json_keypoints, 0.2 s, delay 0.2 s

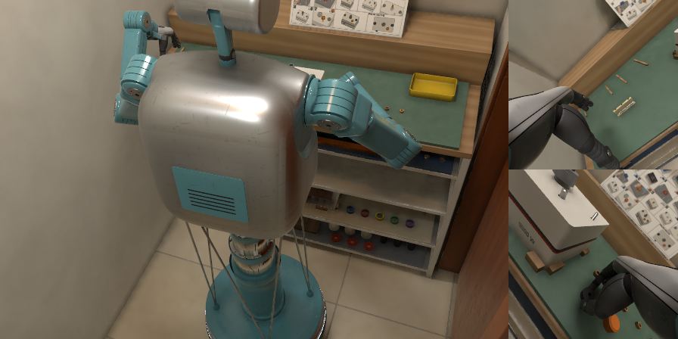R 495 -175 829, 0 0 -100, 98 17 0, 11, tips 16 29 124, 16 65 125, 7 45 62. L 482 439 992, 0 0 -100, -100 0 0, 96, tips 15 12 123, 21 -106 124, 4 -106 125. Base. Camera -765 -413 1984, 60 29 -74, 32 -94 -10
{"right": {"points": [495.2, -175.1, 948.6, 479.9, -177.3, 828.6, 510.4, -171.9, 828.6], "thumb": [16.3, 28.8, 124.1], "index": [15.8, 64.9, 125.3], "middle": [6.8, 44.7, 62.4]}, "left": {"points": [481.6, 438.7, 1112.3, 423.6, 438.6, 992.3, 539.6, 438.6, 992.3], "thumb": [15.2, 12.0, 123.1], "index": [21.2, -105.7, 124.2], "middle": [4.1, -106.2, 125.3]}, "base": [0.0, 0.0, 0.000]}

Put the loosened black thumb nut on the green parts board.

{"right": {"points": [495.2, -175.6, 948.4, 480.2, -177.7, 828.4, 510.0, -172.4, 828.4], "thumb": [16.2, 27.8, 124.1], "index": [16.0, 65.5, 125.2], "middle": [6.7, 44.7, 62.3]}, "left": {"points": [481.9, 438.5, 1112.2, 423.9, 438.6, 992.2, 539.9, 438.5, 992.2]}}
